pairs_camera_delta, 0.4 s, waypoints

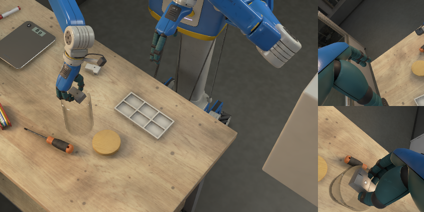R -276 -43 1493, 12 41 90, -70 68 -22, 26, tips 15 25 124, 20 67 125, 4 66 125. L 16 -173 1294, -6 57 82, 51 -69 52, 96, tips 15 12 123, 21 -106 124, 4 -106 125. Camera 2305, 6 -57 -82

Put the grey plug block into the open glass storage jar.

R: position x=+2 y=+5 z=+7 rotation rx=-5.2 ry=-4.5 rz=+2.7 grip=-15 thumb thumb_x=+0 thumb_y=+13 thumb_z=-3 index index_x=+0 index_y=-8 index_z=-1 middle middle_x=+0 middle_y=-4 middle_z=-2 | L: position x=+0 y=+0 z=+0 rotation rx=-0.1 ry=+0.0 rz=+0.0
